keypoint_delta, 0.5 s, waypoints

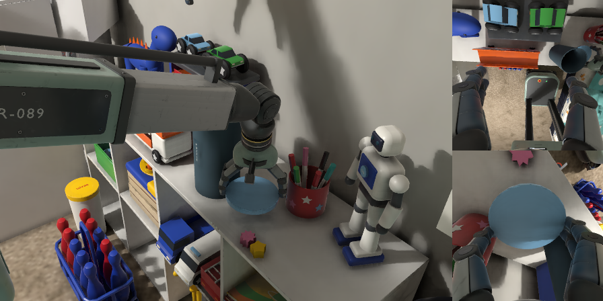R 64 584 708, 1 98 21, -99 -2 15, 112, tips 0 -65 147, 12 65 148, -12 63 148. L -123 226 975, 0 100 0, 60 0 -80, 126, tips 0 75 145, 12 -74 147, -12 -74 147. Camera 650, 0 56 83, 100 -1 0

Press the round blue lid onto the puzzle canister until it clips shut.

R492335512485499502514500497t500509502i500494502m500492501 L500500500
